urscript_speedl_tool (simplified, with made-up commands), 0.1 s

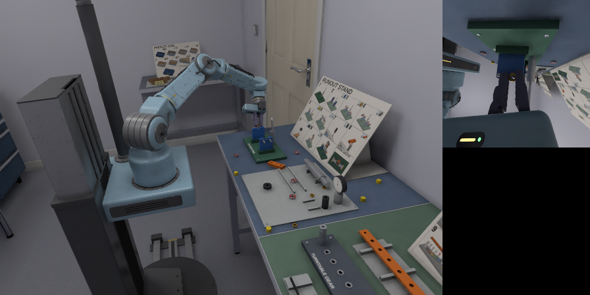R 133 537 1231, -5 71 -71, 95 26 18, 13. Base. Camera 611, -4 46 89, 100 8 0

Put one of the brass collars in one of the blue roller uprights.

speedl(in_tool([-0.017, -0.003, 0.016, 0.00, 0.00, 0.00]), a=5)
rq_move(233)
set_base([0.000, 0.000, 0.00])
